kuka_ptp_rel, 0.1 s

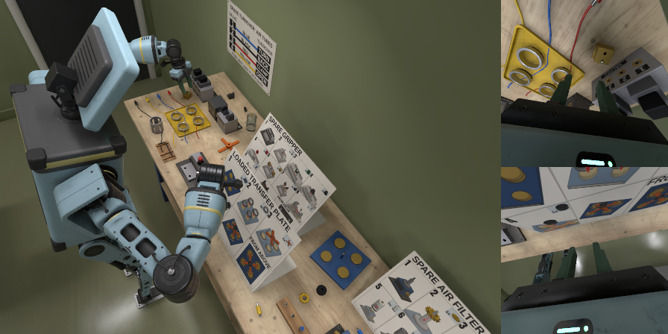R joints 119 79 -99 132 -83 93 53, 325 -346 171, 0 0 -100, 0 -100 0, 31. L joints 89 57 -75 79 91 -80 -40, 548 389 91, 12 -21 -97, 87 50 0, 46. Torso joints 494. Base. Camera 81 -879 1170, 36 50 -79, 86 -51 6

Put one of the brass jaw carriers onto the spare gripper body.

L: PTP_REL {A1 -0.31, A2 0.03, A3 0.59, A4 -2.29, A5 0.70, A6 0.09, A7 -2.44}
